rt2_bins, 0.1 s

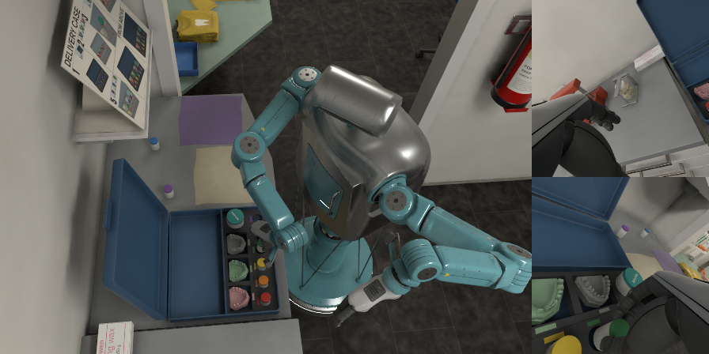R 385 63 69, 1 0 -100, 19 -98 0, 21, tips 16 29 124, 21 64 124, 4 67 125. L 329 416 339, 0 0 -100, -100 0 0, 96, tips 15 12 123, 21 -106 124, 4 -106 125. Base. Camera 724 604 1454, -29 -46 -84, -88 48 4

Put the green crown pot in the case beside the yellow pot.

0 129 127 127 128 128 128 239 128 128 128 128 128 128 128 128 128 128 128 128 128 128 128 0 128 128 128 128 128 128 128 128 128 128 128 128
